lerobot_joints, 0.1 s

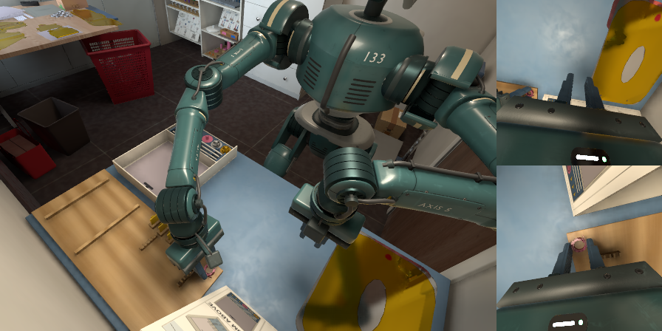R joints 80 5 -95 43 -78 69 -56, 598 -9 803, -1 29 -96, 100 0 -1, 28. L joints 92 37 -89 98 96 -95 62, 454 146 929, -9 1 -100, -1 100 1, 22. Torso joints 338. Base. Camera 728 145 1371, -57 -36 -74, -60 80 8
{"right_j1.pos": 80.4, "right_j2.pos": 4.9, "right_j3.pos": -95.0, "right_j4.pos": 42.7, "right_j5.pos": -78.2, "right_j6.pos": 69.4, "right_j7.pos": -55.5, "right_grip.pos": 26, "left_j1.pos": 92.4, "left_j2.pos": 36.6, "left_j3.pos": -89.1, "left_j4.pos": 97.8, "left_j5.pos": 96.5, "left_j6.pos": -94.9, "left_j7.pos": 61.9, "left_grip.pos": 20, "t1.pos": 338.5, "forward.pos": 0.0, "left.pos": 0.0, "turn_left.pos": 0.0}

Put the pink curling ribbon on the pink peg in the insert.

{"right_j1.pos": 80.8, "right_j2.pos": 5.1, "right_j3.pos": -94.9, "right_j4.pos": 43.2, "right_j5.pos": -78.2, "right_j6.pos": 69.7, "right_j7.pos": -55.2, "right_grip.pos": 23, "left_j1.pos": 92.4, "left_j2.pos": 36.6, "left_j3.pos": -89.1, "left_j4.pos": 97.8, "left_j5.pos": 96.5, "left_j6.pos": -94.9, "left_j7.pos": 61.9, "left_grip.pos": 20, "t1.pos": 338.5, "forward.pos": 0.0, "left.pos": 0.0, "turn_left.pos": 0.0}
